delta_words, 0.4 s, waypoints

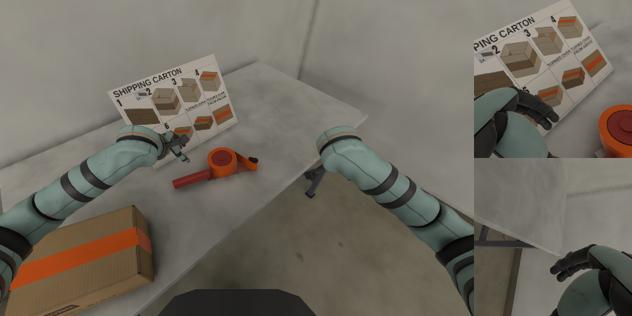R 298 435 342, 57 82 -7, 13 0 99, 70, tips 13 -2 105, 18 81 105, 4 81 105. L -158 446 396, 38 91 17, 39 1 -92, 49, tips 13 -9 104, 18 -70 105, 4 -70 105. Base. Head 0 45. Camera 619, 0 77 64, 100 0 0

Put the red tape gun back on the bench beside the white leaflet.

R left 2 away 1 tipaway 0 open 1t500500500i500500500m500500500 L left 2 down 1 tipaway 0 open 1t500500500i500499500m500500500 B500500499
